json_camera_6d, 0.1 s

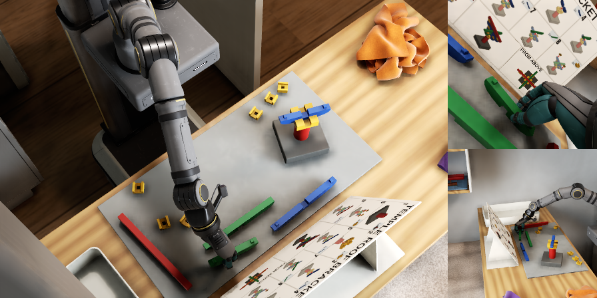R 5 254 1429, 3 45 89, 57 73 -39, 10, tips 14 28 106, 18 51 106, 1 49 107. Camera 2268, -3 -45 -89
{"arm": {"position": [0.005, 0.254, 1.429], "rotation": [0.822, -0.522, 0.230, 0.569, 0.726, -0.385], "gripper": 0.010, "thumb": [0.014, 0.028, 0.106], "index": [0.018, 0.051, 0.106], "middle": [0.001, 0.049, 0.107]}}

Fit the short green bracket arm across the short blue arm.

{"arm": {"position": [0.016, 0.228, 1.408], "rotation": [0.785, -0.566, 0.253, 0.619, 0.693, -0.370], "gripper": 0.000, "thumb": [0.014, 0.056, 0.096], "index": [0.018, 0.039, 0.101], "middle": [0.004, 0.036, 0.100]}}
